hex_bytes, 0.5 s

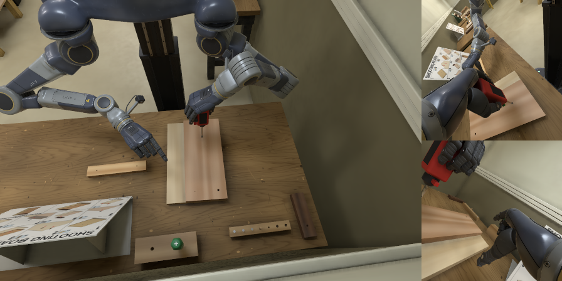R -167 697 304, 47 77 -44, 56 -64 -52, 71, tips 16 -12 123, 15 105 124, 6 43 74, -10 40 66, -21 39 59. L -17 618 427, 0 100 2, 99 0 10, 35, tips 17 -20 124, 20 -70 125, 4 -70 125, -12 -67 121, -27 -85 110. Base. Camera 819, 2 89 46, 100 -2 0

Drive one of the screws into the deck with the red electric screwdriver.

7FC7FE8008008008004208008008008008008008008008008008008008008008007FA7FE81681380B831CC8800800800800800800800800800800800800800800800800800800
